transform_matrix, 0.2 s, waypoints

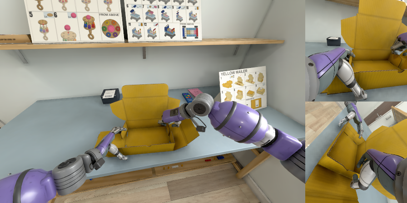R 545 -129 64, 32 -8 -94, 24 97 0, 14, tips 17 27 106, 17 67 108, 6 43 74, -10 40 65. L 484 94 34, 28 -63 -72, -96 -15 -24, 96, tips 15 18 119, 24 -114 118, 2 -123 115, -12 -114 118. Base. Head -6 35. Camera 193 -9 478, 81 -8 -58, -10 -100 0
right matrix: -0.916 0.244 0.319 0.545 0.230 0.970 -0.082 -0.129 -0.329 -0.002 -0.944 0.064; gripper: 0.014; thumb: 0.017 0.027 0.106; index: 0.017 0.067 0.108; middle: 0.006 0.043 0.074; ring: -0.010 0.040 0.065
left matrix: -0.045 -0.960 0.277 0.484 -0.759 -0.147 -0.634 0.094 0.649 -0.239 -0.722 0.034; gripper: 0.096; thumb: 0.015 0.018 0.119; index: 0.024 -0.114 0.118; middle: 0.002 -0.123 0.115; ring: -0.012 -0.114 0.118
base: 0.000 0.000 0.000
head: -0.098 0.619

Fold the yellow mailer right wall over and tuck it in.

right matrix: -0.969 0.229 0.092 0.524 0.229 0.973 -0.007 -0.137 -0.091 0.014 -0.996 0.114; gripper: 0.022; thumb: 0.017 0.021 0.106; index: 0.017 0.072 0.108; ring: -0.010 0.040 0.066
left matrix: -0.035 -0.965 0.261 0.483 -0.758 -0.145 -0.636 0.094 0.652 -0.220 -0.726 0.031; thumb: 0.015 0.022 0.117; index: 0.021 -0.116 0.117; middle: 0.004 -0.118 0.118; ring: -0.012 -0.113 0.118
head: -0.105 0.626
